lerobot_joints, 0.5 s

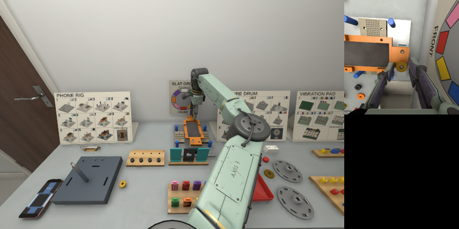R joints 45 101 -84 63 -83 100 -73, 847 -137 120, 0 0 -100, 100 5 0, 37. Torso joints 612. Base. Head 0 36. Camera 243 0 558, 81 0 -59, 0 -100 0
{"j1.pos": 44.7, "j2.pos": 100.7, "j3.pos": -84.4, "j4.pos": 63.1, "j5.pos": -82.7, "j6.pos": 99.8, "j7.pos": -73.4, "grip.pos": 31, "t1.pos": 612.5, "forward.pos": 0.0, "left.pos": 0.0, "turn_left.pos": 0.0, "pan.pos": 0.0, "tilt.pos": 36.0}

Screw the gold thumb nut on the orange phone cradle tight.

{"j1.pos": 44.5, "j2.pos": 99.8, "j3.pos": -83.0, "j4.pos": 63.0, "j5.pos": -84.2, "j6.pos": 100.8, "j7.pos": -139.3, "grip.pos": 31, "t1.pos": 612.5, "forward.pos": -0.1, "left.pos": 0.0, "turn_left.pos": 0.0, "pan.pos": 0.1, "tilt.pos": 36.0}
